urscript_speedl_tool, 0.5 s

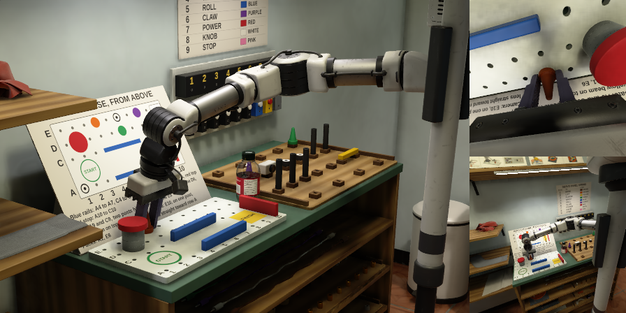R -181 537 1396, -20 97 14, -59 0 -81, 28. Base. Camera 568, 0 27 96, 100 -1 0

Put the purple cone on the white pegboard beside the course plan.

speedl(in_tool([-0.002, 0.000, -0.007, 0.00, 0.00, 0.00]), a=5)
rq_move(143)
set_base([0.000, 0.000, 0.000])
